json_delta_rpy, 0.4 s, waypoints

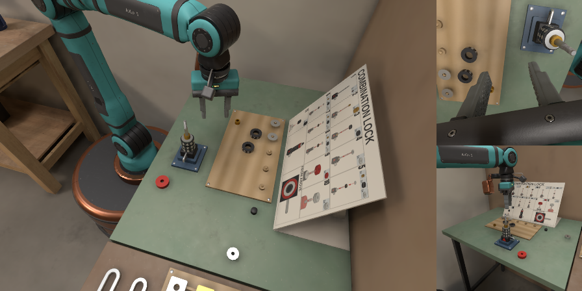R 429 -272 185, -1 0 -100, -100 -1 1, 50. Camera 406 -769 655, 4 63 -78, 100 -6 0

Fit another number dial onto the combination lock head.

{"arm": {"position": {"x": 102.3, "y": 8.7, "z": -114.8}, "rotation": {"roll": 0.4, "pitch": -0.4, "yaw": 10.5}}}
